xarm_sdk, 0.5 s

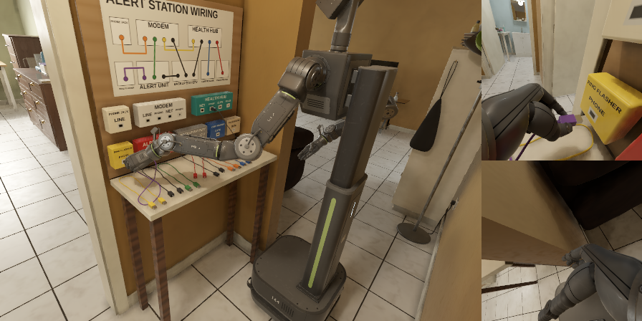R 209 -223 818, -3 94 -33, 70 -21 -68, 81, tips 13 -10 103, 18 89 104, 3 89 105, -11 90 102, -24 88 86. L 513 640 909, 71 1 -71, 1 -100 0, 4, tips 12 -27 104, 13 -49 106, 5 -38 53, -9 -35 47, -18 -35 42. Base. Camera -367 1015 1386, 58 -68 -44, -74 -67 7
right.set_servo_cartesian([209.0, -222.8, 818.4, -115.7, -41.1, 19.4])
right.set_gripper_position(850)
right.move_thumb(12.6, -10.3, 103.3)
right.move_index(17.7, 89.0, 104.3)
right.move_middle(3.3, 89.5, 105.3)
right.move_ring(-10.5, 89.9, 102.2)
right.move_little(-23.7, 87.9, 85.8)
left.set_servo_cartesian([513.1, 639.5, 908.8, 179.8, -44.9, 0.8])
left.set_gripper_position(46)
left.move_thumb(11.6, -26.6, 104.4)
left.move_index(13.1, -49.1, 105.9)
left.move_middle(5.4, -38.0, 53.1)
left.move_ring(-8.5, -35.4, 46.9)
left.move_little(-18.4, -35.2, 42.5)
base.move(0.0, 0.0, 0.0)

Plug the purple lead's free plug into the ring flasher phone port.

right.set_servo_cartesian([208.6, -222.7, 818.6, -115.7, -41.1, 19.4])
left.set_servo_cartesian([512.7, 639.0, 908.8, 179.9, -44.8, 0.9])
left.set_gripper_position(0)
left.move_thumb(14.4, -46.9, 96.7)
left.move_index(17.3, -28.4, 96.7)
left.move_middle(5.3, -38.0, 53.1)
left.move_ring(-8.9, -34.8, 47.7)
left.move_little(-18.0, -34.7, 42.8)
